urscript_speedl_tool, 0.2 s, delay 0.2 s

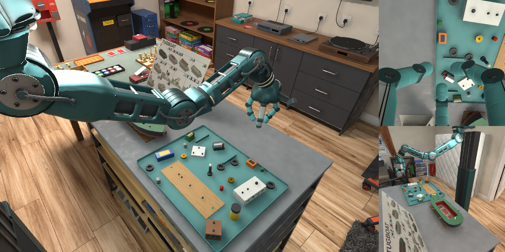R 246 515 673, 0 100 0, -98 0 -22, 30, tips 0 -24 153, 20 12 152, -20 12 152. Base. Camera 1586, 0 63 78, 100 0 0

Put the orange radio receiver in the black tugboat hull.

speedl(in_tool([0.000, 0.001, 0.085, 0.00, 0.00, 0.00]), a=5)
rq_move(202)
set_thumb([0.000, 0.000, 0.000])
set_index([0.000, 0.000, 0.000])
set_middle([0.000, 0.000, 0.000])
set_base([0.000, 0.000, 0.00])
